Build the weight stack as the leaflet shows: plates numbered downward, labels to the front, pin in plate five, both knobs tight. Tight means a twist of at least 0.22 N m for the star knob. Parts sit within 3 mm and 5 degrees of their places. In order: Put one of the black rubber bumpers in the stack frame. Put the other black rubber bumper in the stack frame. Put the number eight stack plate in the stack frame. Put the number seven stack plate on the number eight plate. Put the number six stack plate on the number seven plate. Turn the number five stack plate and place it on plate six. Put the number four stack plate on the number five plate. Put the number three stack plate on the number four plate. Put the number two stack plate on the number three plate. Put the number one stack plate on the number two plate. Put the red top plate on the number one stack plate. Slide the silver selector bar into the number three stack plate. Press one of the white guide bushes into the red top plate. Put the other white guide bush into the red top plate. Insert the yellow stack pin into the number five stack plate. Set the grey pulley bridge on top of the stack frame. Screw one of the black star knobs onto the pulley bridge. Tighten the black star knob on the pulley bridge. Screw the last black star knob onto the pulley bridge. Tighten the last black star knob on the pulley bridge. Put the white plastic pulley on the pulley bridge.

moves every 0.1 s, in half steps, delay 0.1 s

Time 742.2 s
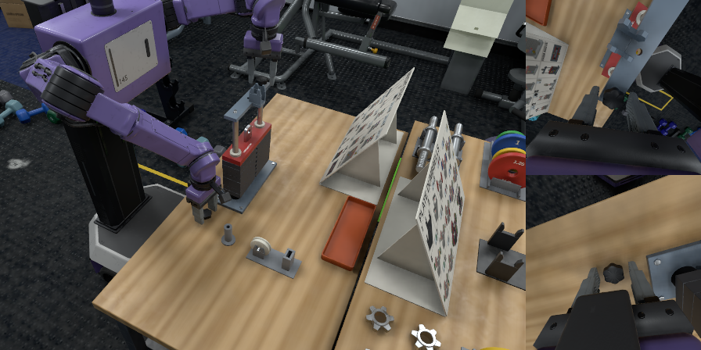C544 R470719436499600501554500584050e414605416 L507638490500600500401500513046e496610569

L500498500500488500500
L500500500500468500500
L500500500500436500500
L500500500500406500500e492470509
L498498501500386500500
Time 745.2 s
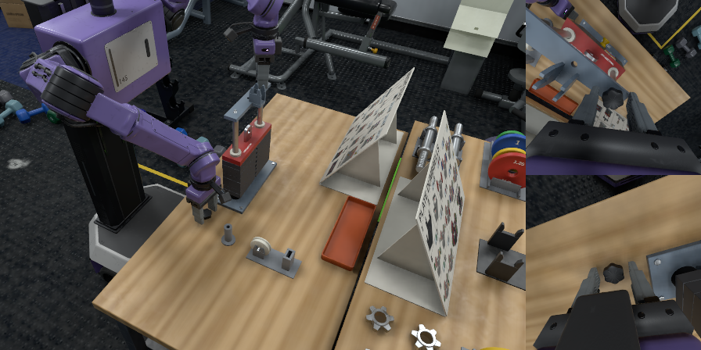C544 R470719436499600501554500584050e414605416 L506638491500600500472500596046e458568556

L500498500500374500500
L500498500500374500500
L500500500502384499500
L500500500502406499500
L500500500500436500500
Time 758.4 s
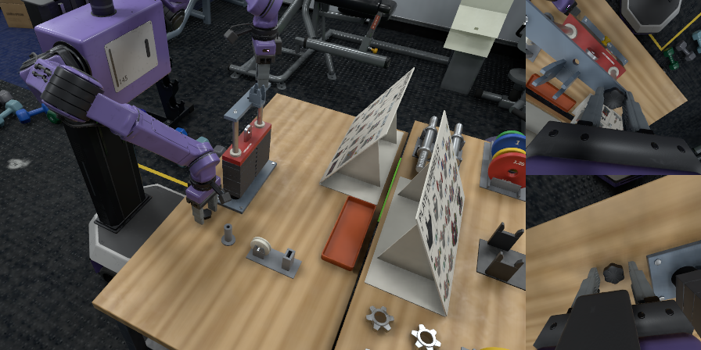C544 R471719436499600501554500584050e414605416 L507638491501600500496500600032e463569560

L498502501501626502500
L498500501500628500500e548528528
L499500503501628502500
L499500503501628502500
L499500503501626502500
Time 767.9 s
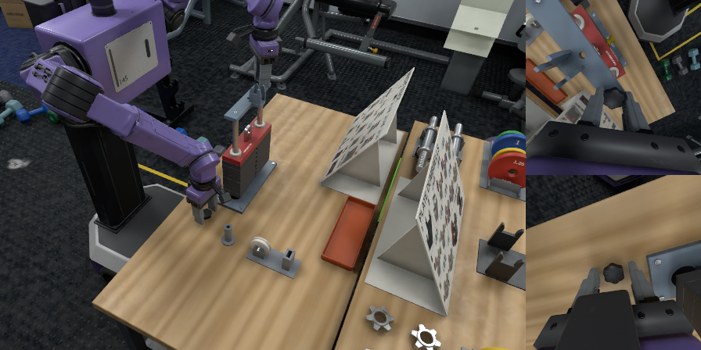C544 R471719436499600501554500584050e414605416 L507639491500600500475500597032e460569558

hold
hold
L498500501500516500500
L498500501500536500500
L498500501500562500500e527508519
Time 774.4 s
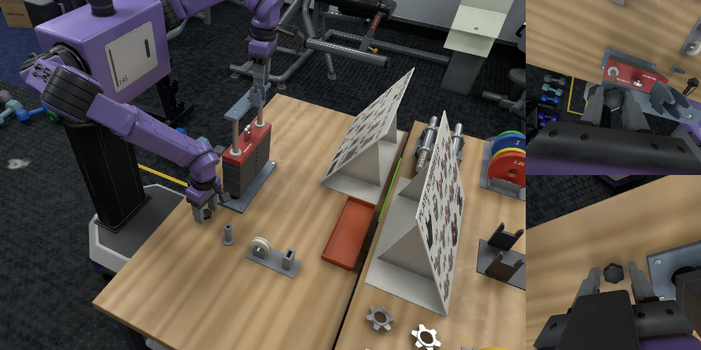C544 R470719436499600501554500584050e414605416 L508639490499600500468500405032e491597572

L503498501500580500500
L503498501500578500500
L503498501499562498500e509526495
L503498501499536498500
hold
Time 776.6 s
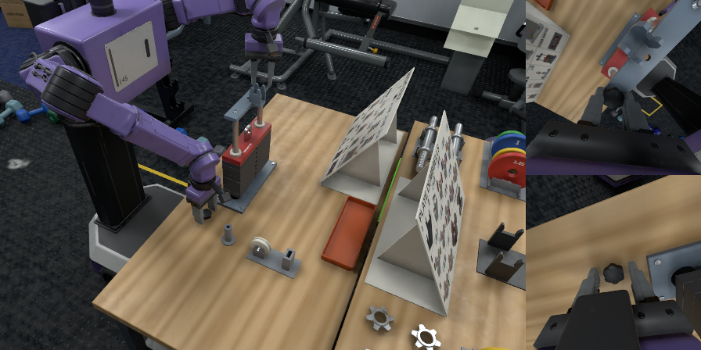C544 R470719437499600501554500584050e414605416 L507639490500600501400500496032e496610569

L500498500498528501500
L500498500500528500500
L500498500500518500500
hold
hold
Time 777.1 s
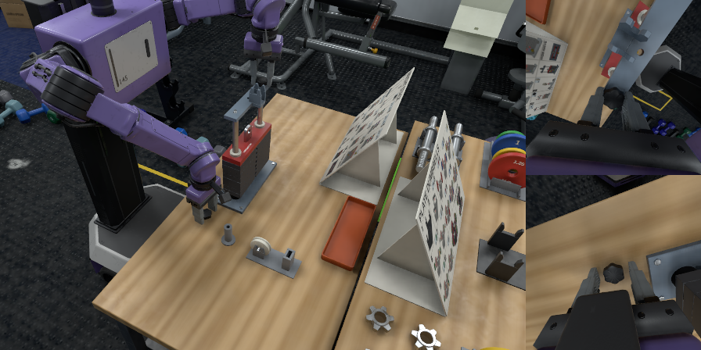C544 R470719436499600501554500584050e414605416 L507639490500600500401500512032e496611569

hold
L500498500500516500500
L500498500500530500500
L500498500500552500500
L500498500500564500500e504526491
L500498500500562500500
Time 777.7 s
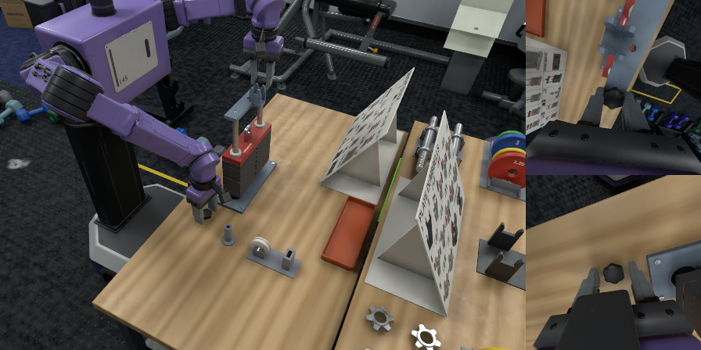C544 R471719436499600501554500584050e414605416 L507639490500600501407500538032e496614568

L500498500498550501500
L500498500498530501500
hold
hold
L500498500500502500500
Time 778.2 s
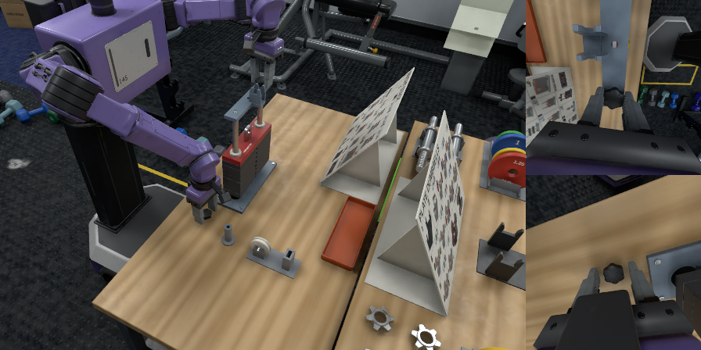C544 R470719436499600501554500584050e414605416 L507639490500600500418500557032e497617567

hold
L500498500500504500500
L500498500500512500500
L500498500500520500500
L500498500500526500500
L500498500500528500500
L500498500500520500500
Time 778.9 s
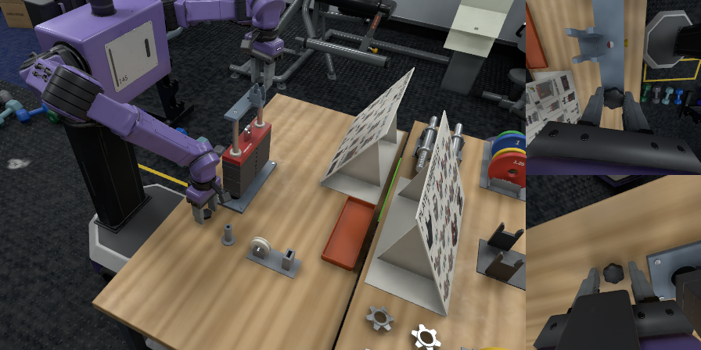C544 R470719436499600501554500584050e414605416 L507639490500600500425500566032e497618567

hold
hold
hold
L500498500500502500514
hold
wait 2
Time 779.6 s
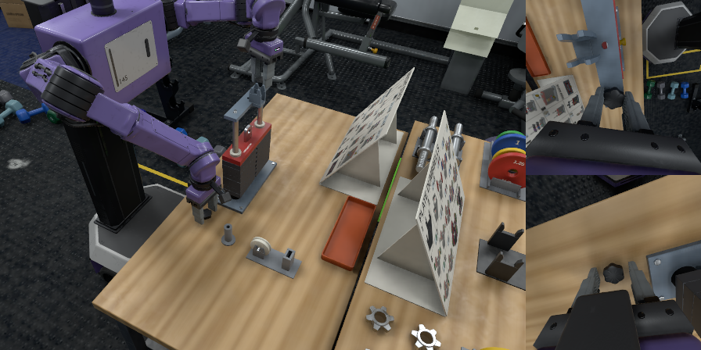C544 R470719436499600501554500584050e414605416 L507639490500600500429500571032e497618566

hold
hold
L498500501
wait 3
L500500500500480500500
L500500500500458500500
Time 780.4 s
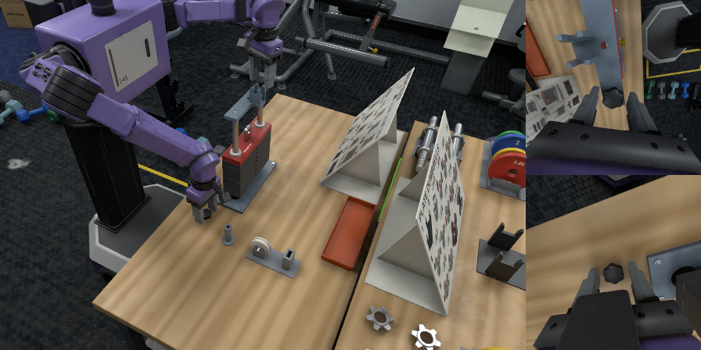C544 R470719436499600501554500584050e414605416 L506639490500600500430500571046e497618566

L500500500500428500500e498478508
L500500500500406500500
L500498500500390500500
L500498500500390500500e494462513
L500498500500406500500
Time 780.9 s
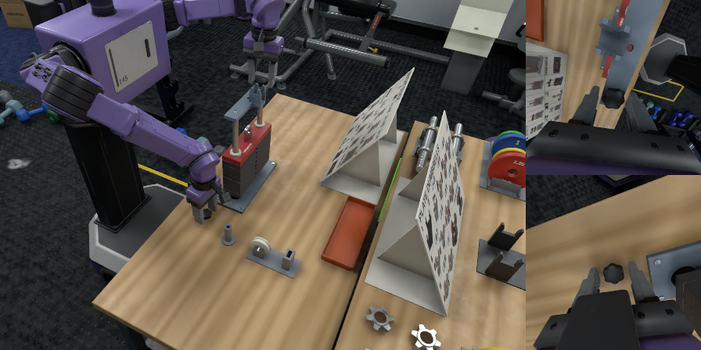C544 R471719436499600501554500584050e414605416 L507639490500600500403500524046e496612568

L500500500500428500500
L501500502500458500500
hold
L498500501500496500500
hold
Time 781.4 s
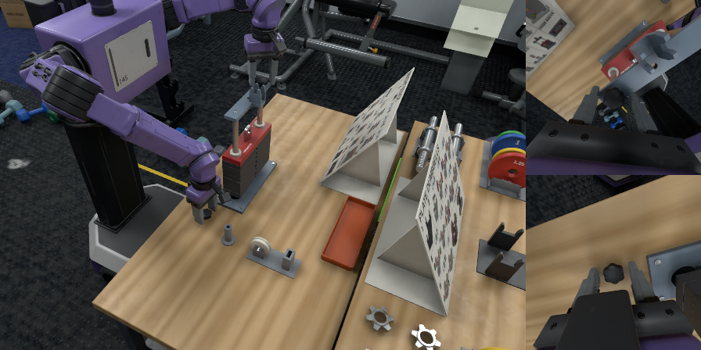C544 R470719436499600501554500584050e414605416 L507639490499600500404500474046e495607570

L500500500
hold
hold
L500500500500500500495
hold
L500500500500500500495
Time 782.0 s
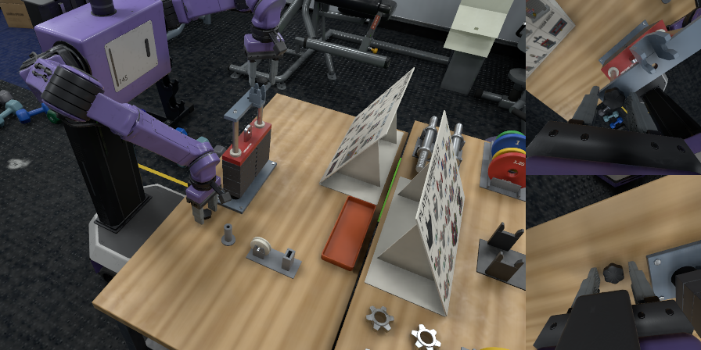C544 R470719436499600501554500584050e414605416 L507639490500600500404500474041e495607570

L500500500500500500495
hold
L498500501500500500495
hold
L501500502499500498495
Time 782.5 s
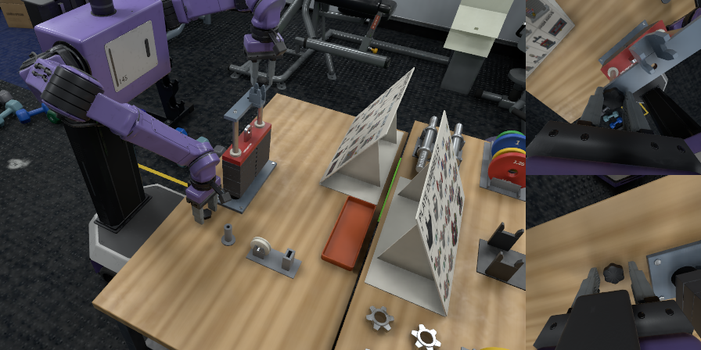C544 R470719436499600501554500584050e414605416 L507639489499600500404499474033e495607570

hold
L501500502500500500495
L501500502500500500504
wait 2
L501500502500516500500
L501500502500536500500
L500500500500564500500e506526490
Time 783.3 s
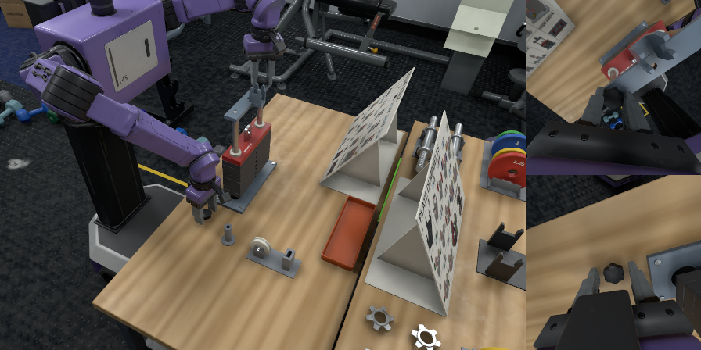C544 R470719436499600501554500584050e414605416 L507639489500600500403500475032e495607570

L500500500500582500500
L500500500500580500500
L501500502500564500504
L501500502500538500500
L500500500500518500504
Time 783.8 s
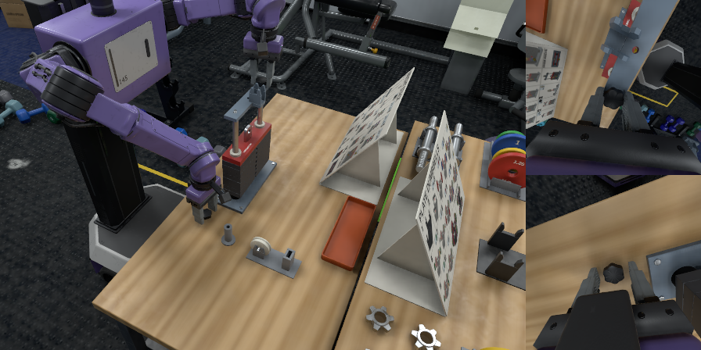C544 R470719436499600501554500584050e414605416 L507639490500600500404500529032e496613568

hold
L500500500
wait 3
L500500500500502500492
hold
L500500500500510500500
L500500500500522500500
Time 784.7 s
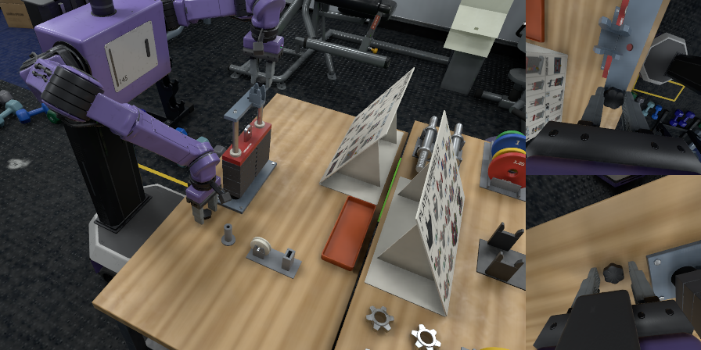C544 R470719436499600501554500584050e414605416 L507639490500600500406500533032e496613568

L500500500500538500500
L500500500500548500500e502522492
L500500500500546500500
L500500500500538500500
L500500500500524500500
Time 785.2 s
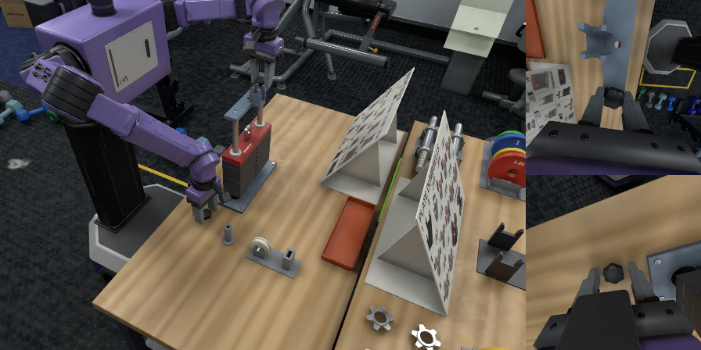C544 R471719436499600501554500584050e414605416 L507639490500600500417500555032e497616567

hold
hold
hold
L500500500500502500515
hold
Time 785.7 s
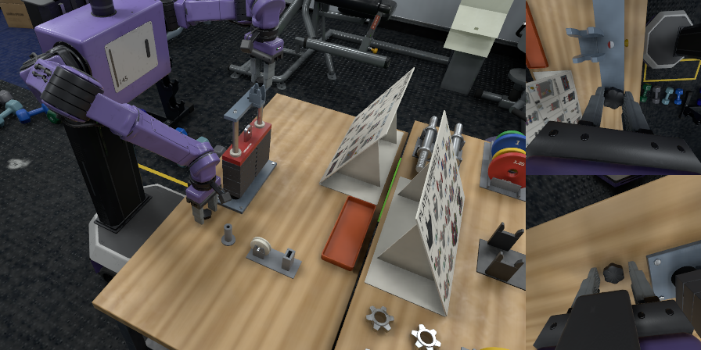C544 R470719436499600501554500584050e414605416 L507639490500600500422500563036e497617567

L500500500500502500500
hold
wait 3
R498498501500500500493
hold
R500500500500500500493
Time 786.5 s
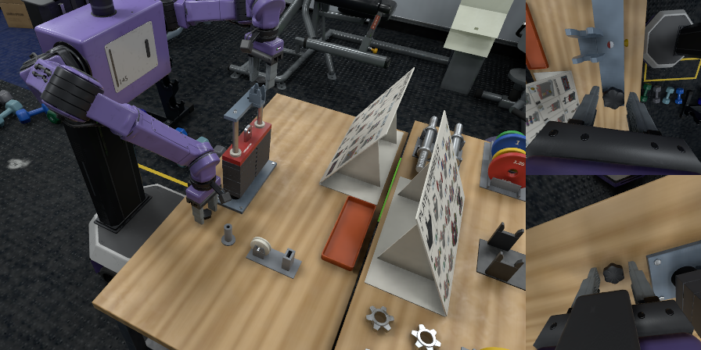C544 R470719437499600501554500584043e414605416 L507639490500600500423500564047e497617567

R500500500
R500500500500500500493
hold
R500500500500500500493
hold
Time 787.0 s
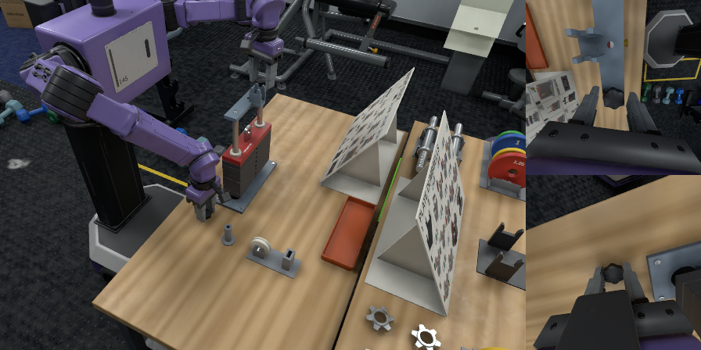C544 R470719437499600501554500584033e414605416 L507639490500600500423500564047e497617567

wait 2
R500494500 L500496500
R500488500 L498492501
R500476500 L498484501
R500466500 L498476501
R502450499500498500500 L500470500
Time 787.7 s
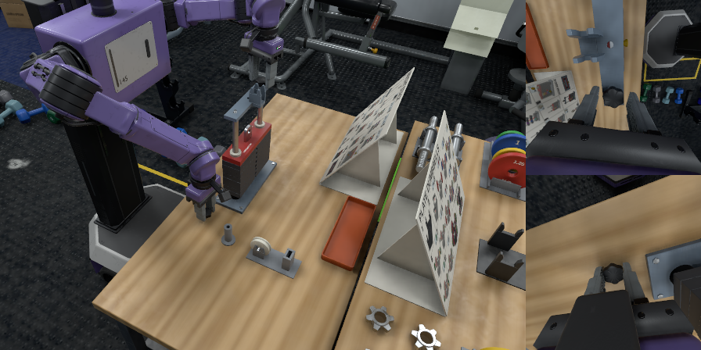C544 R470717437499600501554500584032e414604416 L506638490500600500423500564047e497616567

R501436497500496500500 L499466503500498500500
R497418495500494500500e461464492 L503466510500492500500
R494406490500492500500 L508468518500486500500
R491394489500490500500 L515472531500478500500
R492388486498488501500 L518478540500470500500
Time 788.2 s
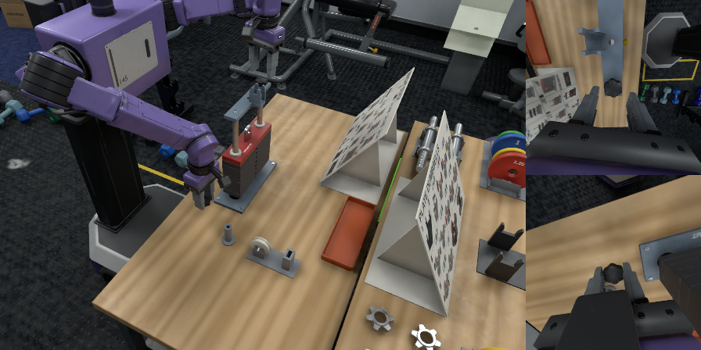C544 R470702436500600501551500586032e406597414 L507631491500600500420500560047e495610567

R493386488499486503500 L521486548500464500500
R493388488499484503500e449470499 L518492552500460500500
R496394493501478502500 L516502556500460500500
R498400497500472500500 L514508557500460500500
R504406502500466500500 L514514557500460500500
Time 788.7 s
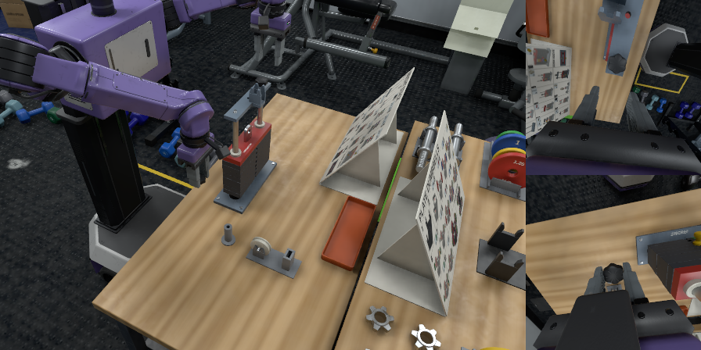C544 R469677433500600500541500591032e394588414 L511628502500600500407500537047e495606577

R507410508501462502500 L514516557500460500500e501508555
R508414509499458503500 L512516558501460502500
R508414507499458503500 L512518558501460502500
R508416507500458500500 L512516558500460500500
R508420509500458500500 L511516556500460500500
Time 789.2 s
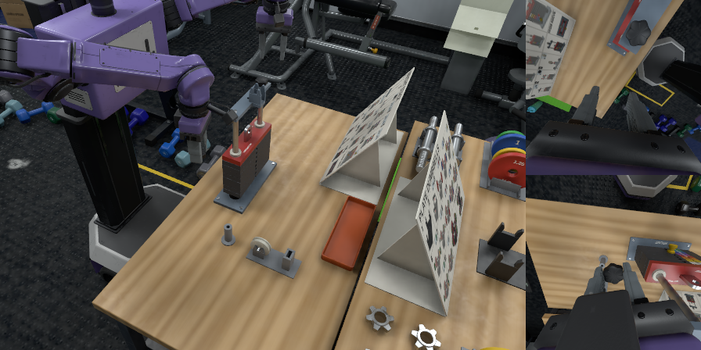C544 R470655434499600500509500600032e390584416 L514632515500600500400500504047e495607593

R510430513500458500500 L511518556500460500500
R513440518500458500500 L509524552501460502500
R517452522500458500500 L505536550501460502500
R519462529500460500500 L501550543501460502500
R520470530500460500500 L498564538502460499500
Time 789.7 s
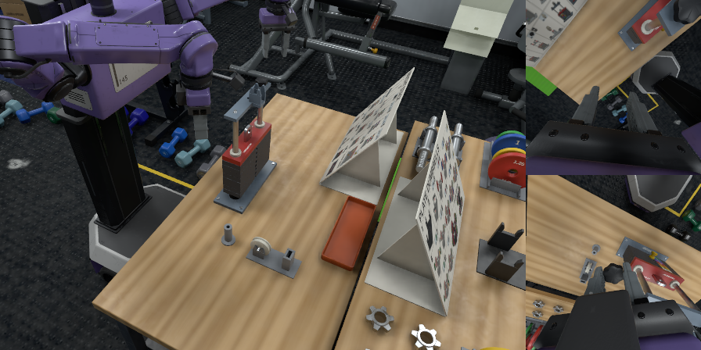C544 R473641438499600499476500597032e392582418 L517637527500600500404500473047e492610605

R519472533500460500500 L497572534502460499500e493538543
R522474534500460500500 L493578532500460500500
R522476534500462500500 L493580532500460500500
R526482534500468500500 L493582532500460500500
R530486532500474500500 L493582532500458500500
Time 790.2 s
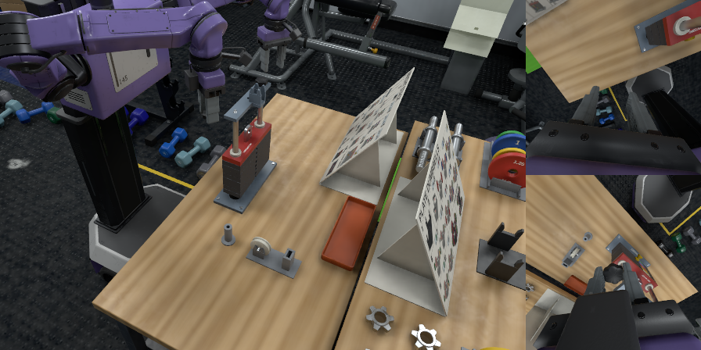C544 R478635445499600499448500586032e398581421 L516654535500600500417500444047e490618614

R530494529500484500500 L491582533500458500500
R530500524 L493582532500460500500
R524502518 L491582533500460500500
R517502513 L492580530500462500500e483532531
R508502507 L493572527500464500500
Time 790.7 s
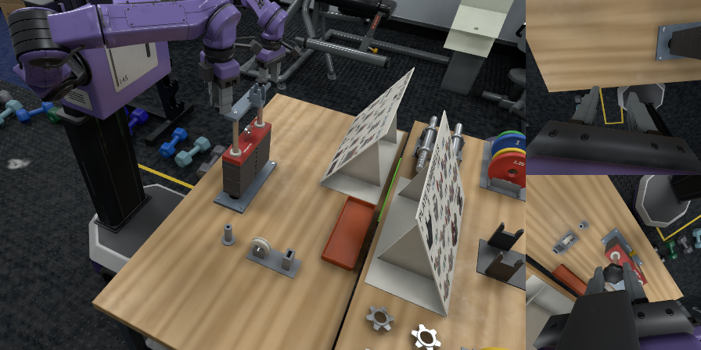C544 R483634451499600499440500580032e403581425 L515671541500600500436500423047e487623621

L493564525500468500500
L495548519500476500500
L495532512500484500500
L500518507
hold
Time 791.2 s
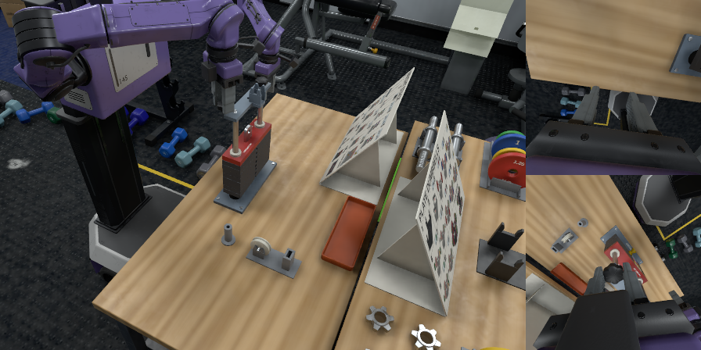C544 R485634452499600499441500580032e405581426 L513685546500600500456500410047e484628626

hold
hold
R510500506
R520500514
R528502521
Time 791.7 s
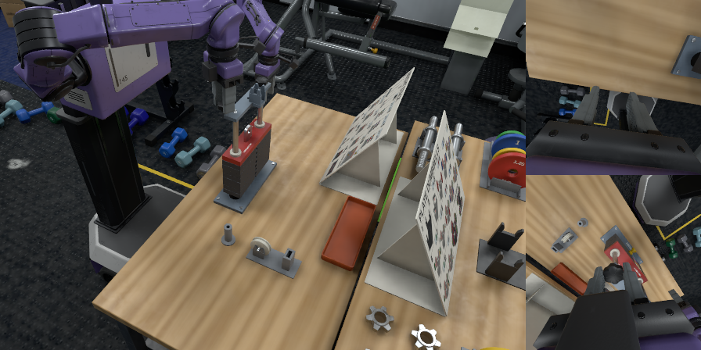C544 R486634452499600499441500580032e406581427 L513685546500600500456500410047e484628626

R528506521 L500500500
R526510517
R520510514
R511508507
R505504504
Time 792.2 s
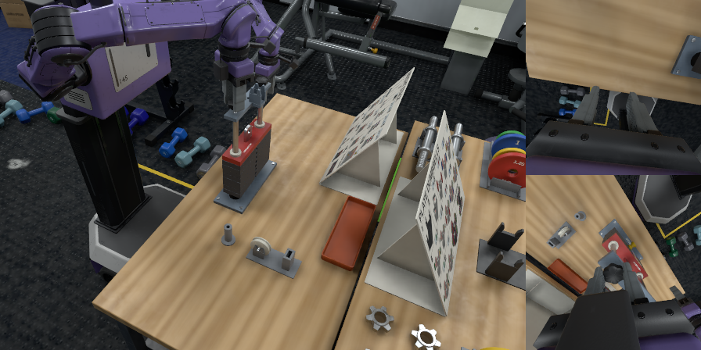C544 R491636456499600499441500580032e411582430 L513685546500600500456500410047e484628626

hold
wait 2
R500502500
R500506500
R499508498
R499508498
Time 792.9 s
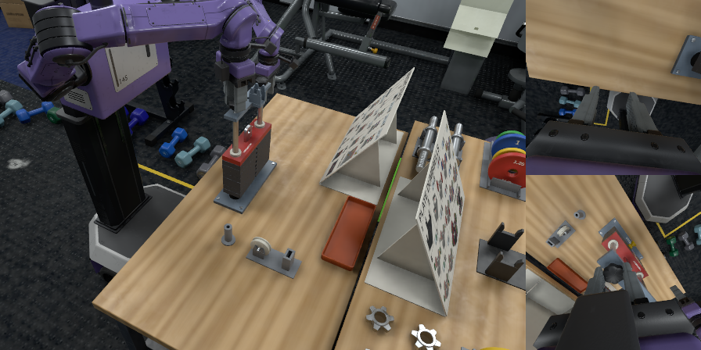C544 R491636456499600499441500580032e411582430 L513685546500600500456500410047e484628626

hold
R500504500500498500504
hold
hold
hold
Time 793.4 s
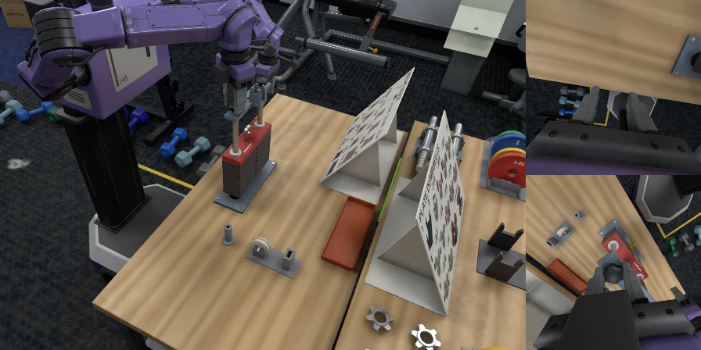C544 R491637456499600499440500580032e411583430 L513685546500600500456500410047e484628626

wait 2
R501502502500522500500e500500500
R501502502500548500500
R501502502500582500500
R501502502500606500500
R501502502500620500500
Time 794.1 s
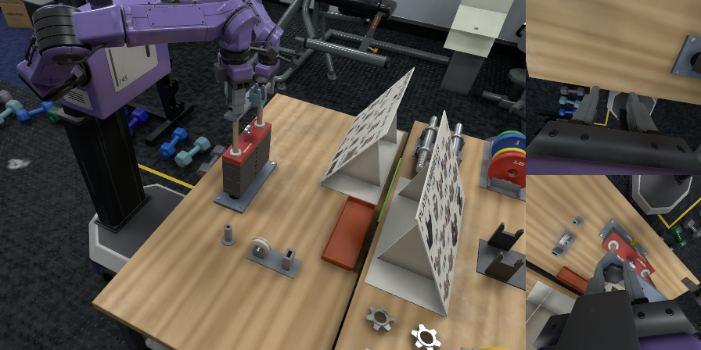C544 R491637456499600499462500592032e411581431 L513685546500600500456500410047e484628626

R500502500500626500500
R500502500500626500500
R500502500500626500500
R500502500500626500500
R500502500499628498500
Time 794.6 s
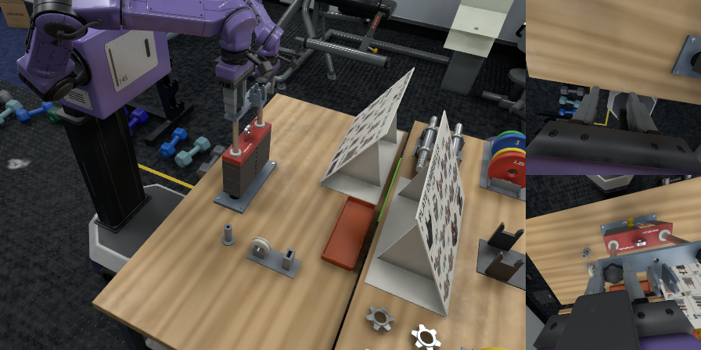C544 R491637456499600501561500579032e409572443 L513685546500600500456500410047e484628626

R500502500499628498500
R500502500500626500500
R500502500500626500500
R500502500500626500500
R500502500500626500500
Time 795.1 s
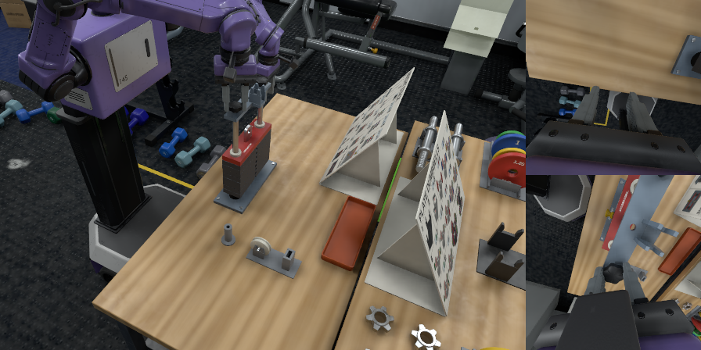C544 R491638456500600501600500503032e408568453 L513685546500600500456500410047e484628626

R500502500500626500500
R500502500500626500500
R500502500500626500500
R500502500498626501500e504500535
R499500498498626501500e502502515
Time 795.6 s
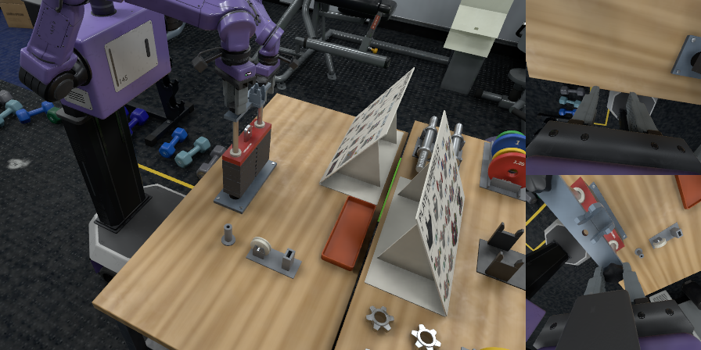C544 R491638457501600501550500413032e409566467 L513685546500600500456500410047e484628626

R499500498500626500500e500500504
R500500500500628500500e499500498
R500500500500628500500e500500500
R498500501500626500500e501500502
R498500501500626500500e499500503
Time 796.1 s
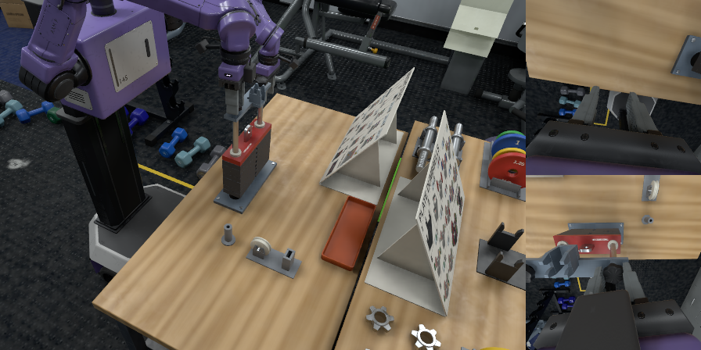C544 R491638457501600499455500411032e409566467 L513685546500600500456500410047e484628626

R498500501500626500500e498500497
R498500501500626500500e500500496
R498500501500626500500e501500502
R498500501500628500500e501500506
R500500500500628500500e500500504
